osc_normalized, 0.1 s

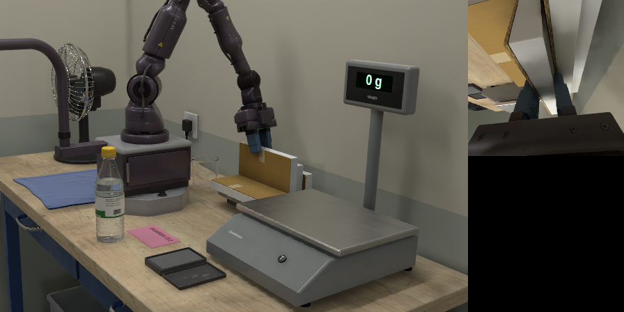R 195 242 166, 34 0 -94, 0 100 0, 24. Camera 1409 -736 521, -78 57 -24, 59 81 3

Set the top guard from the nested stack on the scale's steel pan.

[0.002, -0.008, 0.022, 0.000, 0.000, 0.000, 0.70]
